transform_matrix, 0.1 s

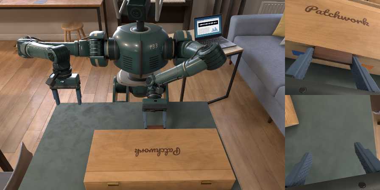R 362 -307 163, 14 0 -99, 0 -100 0, 80. L 415 59 66, 87 0 -49, 0 -100 0, 70. Base. Camera 1060 -9 746, -79 1 -62, 2 100 0
right matrix: 0.990 -0.004 0.141 0.362 -0.004 -1.000 -0.001 -0.307 0.141 0.001 -0.990 0.163; gripper: 0.080
left matrix: 0.493 -0.002 0.870 0.415 -0.002 -1.000 -0.001 0.059 0.870 -0.001 -0.493 0.066; gripper: 0.070
base: 0.000 0.000 0.000

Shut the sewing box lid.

right matrix: 0.990 -0.004 0.141 0.362 -0.004 -1.000 -0.002 -0.307 0.141 0.001 -0.990 0.163
left matrix: 0.500 -0.002 0.866 0.416 -0.002 -1.000 -0.001 0.060 0.866 -0.001 -0.500 0.063; gripper: 0.089
